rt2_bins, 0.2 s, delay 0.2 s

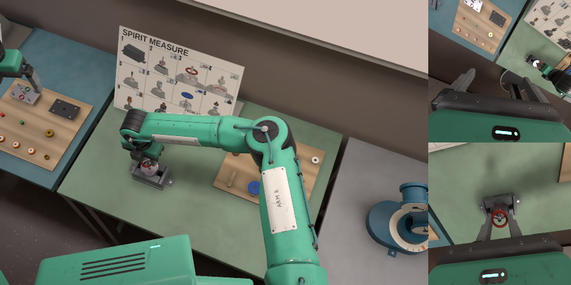R 567 131 124, -1 0 -100, -33 -94 0, 35. L 605 420 433, 1 -1 -100, 0 -100 1, 110. Base. Camera 30 -101 1326, 45 2 -89, 6 -100 0

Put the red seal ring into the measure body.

0 129 128 116 128 128 128 179 128 128 128 128 128 128 0 128 128 128
